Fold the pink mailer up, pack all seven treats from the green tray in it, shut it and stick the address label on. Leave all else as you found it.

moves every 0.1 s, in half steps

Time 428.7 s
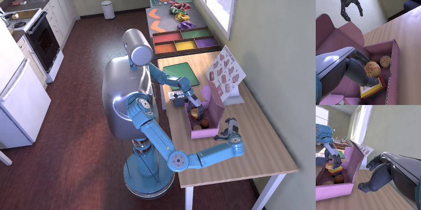C544 R571738437481579559553458574057t515511624i521582626m504583625e502714373 L539765493502600497424503565051t515489624i521423626m504424625e482744569

L508518401505500504500
L506524407505500504500
L503548442
L503568480
L500564500
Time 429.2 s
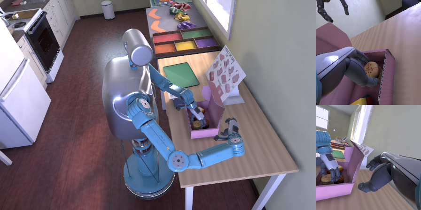C544 R571738437481579559553458574057t515511624i521582626m504583625e502714373 L540777477499600501424499565051t515489624i521423626m504424625e485745553

L497548503
L497526501
hold
hold
hold
Lt500487499i500507499m501504499
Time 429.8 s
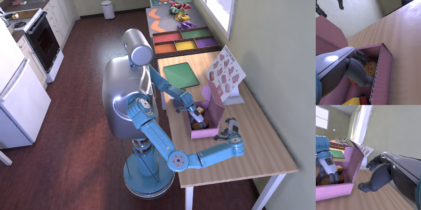C544 R571738437481579559553458574057t515511624i521582626m504583625e502714373 L539782477500600500424500566051t515489624i521423626m504424625e483747553

Lt500496500i500502500m500501500
Lt500501500i500499500m500499500
L503500499t500501500i500499500m500499500
Lt500502500i500498500m500498500
Lt500502500i500498500m500498500
Lt500505500i500493500m500493500
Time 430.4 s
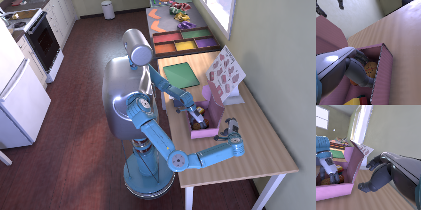C544 R571738437481579559553458574057t515511624i521582626m504583625e502714373 L540782477500600500424500566057t515492625i521420626m504421626e483747553

Lt500509500i500488500m500487500
Lt500506500
Lt500503500
hold
L499498502t500499500
hold
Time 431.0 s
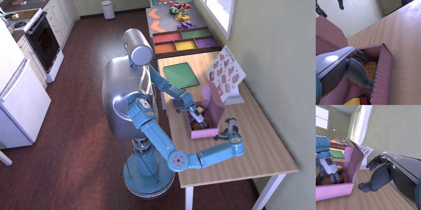C544 R571738437481579559553458574057t515511624i521582626m504583625e502714373 L540782477500600500424500566075t515498625i521408626m504409626e483747553

L502494501
L503484499
L501446498
L499414504
L497426541499500497500
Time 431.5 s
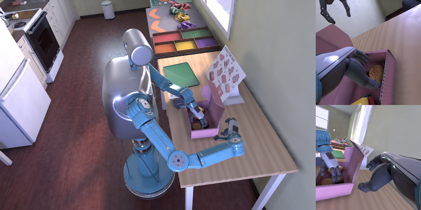C544 R571738437481579559553458574057t515511624i521582626m504583625e502714373 L540771477500600500424500565074t515498625i521408626m504409626e486745553

L493456582497500497500
L489476606495500496500
L488482610495500496500t500498500i500501500m500503500
L486482616491500495500t500493500i500507500m500508500
L483480625487500494500t500489500i500511500m500511500
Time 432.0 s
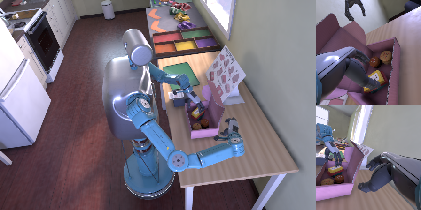C544 R571738437481579559553458574057t515511624i521582626m504583625e502714373 L538763500504600496425506565073t515497625i521409626m504410626e478743577

L482482633487502495500m500505500
L485484637487502495500t500497500i500504500m500504500
L485484637485502495500t500502500
L490480630482502496500t500498500i500502500m500503500
L527468600474502502500t500499500
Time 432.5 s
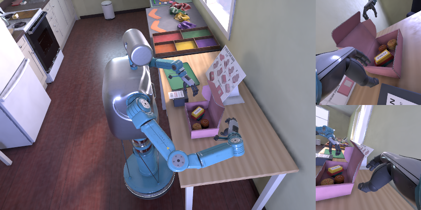C544 R571738437481579559553458574057t515511624i521582626m504583625e502714373 L534757539510598480427520565055t515489625i521419626m504419626e455726607

L566456567463502504500t500493500i500505500m500506500
L584448550456504506500t500496500i500505500
L584446539458504507500t500493500i500505500m500506500
L583450503466504505500t500496500i500506500m500506500
L586462464476504502500t500496500i500506500
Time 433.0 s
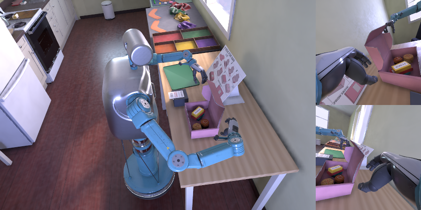C544 R571738437481579559553458574057t515511624i521582626m504583625e502714373 L554744550504585447427538557041t515482625i521426626m504427626e468726604

L590470448480502502500t500496500
L586474453482502502500t500499500
L552484471t500494499i500504499m500503499
L517494489t500498500i500500499m500501500
L501500498500498500500t500498500
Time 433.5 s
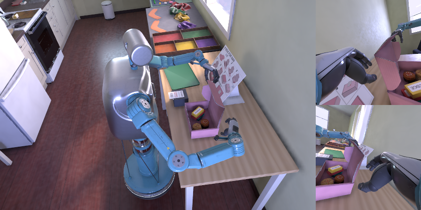C544 R571738437481579559553458574057t515511624i521582626m504583625e502714373 L570738539501578438427543553030t515477624i521432625m504431625e485726592

Li500498500
hold
Re497516508
Re496530518
Re497536522
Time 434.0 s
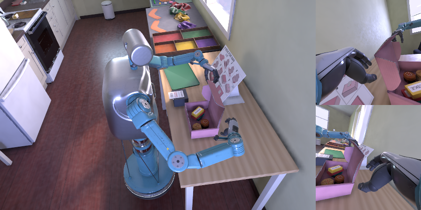C544 R571738437481579559553458574057t515511624i521582626m504583625e501717375 L570738539501578437427544553032t515477625i521430625m504430626e485726592

Re497536527
Re500538530
Re502536532
Re502532532
hold
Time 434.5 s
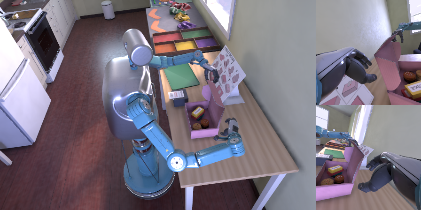C544 R571738437481579559553458574057t515511624i521582626m504583625e501726383 L570738539501578437427544553032t515477625i521430625m504430626e485726592

hold
hold
R511496535504496499500 L500502487496500499500
R524494572506490500500 L499504472494498498500
R528496586508486501500 L498506461494498498500
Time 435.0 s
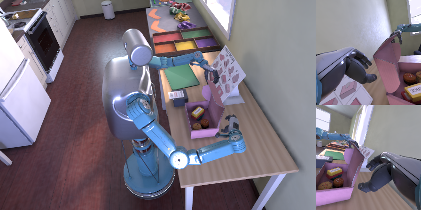C544 R574737444479577560550456574057t515511624i521582626m504583625e506727388 L570738537502577436427545552032t515477625i521430625m504430626e485728591

R518498578506488500500 L493504459494496498500t500497500i500501501m500502500
R480502552504492499500 L472506463496492499500t500496499i500501500
R446504528503500499500 L453506471498490499500t500491498i500504499m500503499
R440508522500516500500 L455506478500492500500t501488497i500507498m500504498
R449510525500528500500 L467506485t501488497i500507498m501504498
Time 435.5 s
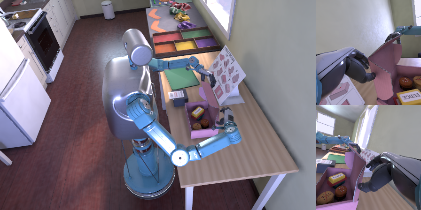C544 R567738458478575562549454574057t515511624i521582626m504583625e503732391 L563740528507575434424547546021t515469623i521433624m504434625e477732593

R457512528500534500500 L477510488t501491498i500506499m501504499
R459512526502534501500 L477510486t500499500i500501500m500501500
R461514523502534501500 L475512487t500501501m500500501
R464520517503534499500 L476514490t500502501
R467524516501534498500t502501500 L475516492t500503501i500500501
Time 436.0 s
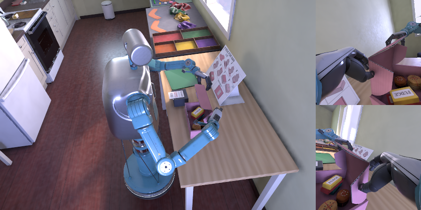C544 R558742464499575566570453555058t513510624i521582626m504583625e484740384 L556742526507575434424547545014t515465623i521436624m504436624e471734594

R468522514500532500500 L477516492i500499501
R478514509502520501500t503501501 L487512495t501503501i500498501
R492506504502508501500 Lt501503501m500499500
Lt501503501
Rt503500500
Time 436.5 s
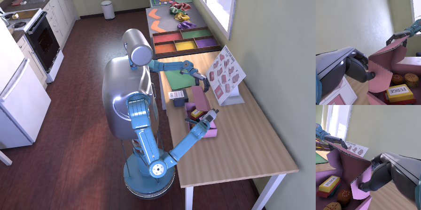C544 R554745466509575566577453543056t515511625i521582626m504583625e475743385 L553744525507575434424547545020t515469624i521433625m504435625e468735595

hold
Lt500501500i500499500
Rt503499500
R497506501 L496502499t501501500
R483518501499502502500 L482512498499502502500t500501500
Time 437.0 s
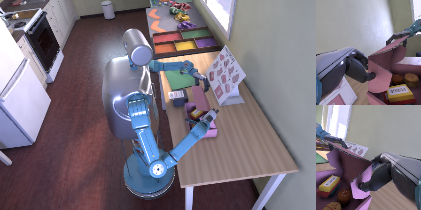C544 R554745466509575566577453543056t515511624i521582626m504583625e475743385 L553745525507575434424547546022t515471624i521432625m504435625e468735595

R466532499497504503500t502499500 L467524497501504503500
R461538497497504503500 L461532497503504503500
R463542498498504506500t502499500 L461536497504504506500
R474554502496502511500 L463552498505502510500
R486564504491498514500t502497500i500503500m500503500 L466564499510502514500
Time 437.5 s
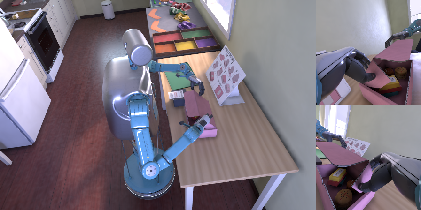C544 R545756465507577564581458542059t515509624i521582626m504583625e465744384 L544753524502577436424542549025t515472624i521431625m504433625e461736597

R494542498483482518500t502491500i500509500m500508500 L476552502517510518500i500501500
R498512489476464519500t502491500m500508500 L488530504525518521500i500498500m500502500
R499498483472456520500t502492500m500506500 L498516506528520522500t500501500i500497500m500502499
R497498484470458519500t499498500 L500512506529520520500t500503500i500496500m500500499
R497502490467462516500t498501500 L498514506534524518500t500504500i500496500m500500499
